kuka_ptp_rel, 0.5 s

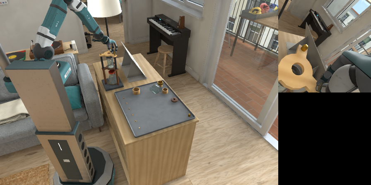R joints 35 35 116 -14 -5, 523 -315 366, 5 -10 -99, 85 -52 10, 0, tips 15 37 124, 19 42 122, 3 60 127. Torso joints 914. Base. Camera -968 -638 1094, 79 6 -62, 5 -100 -4

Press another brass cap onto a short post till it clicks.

PTP_REL {A1 0.21, A2 0.86, A3 -0.25, A4 -0.61, A5 -0.15}
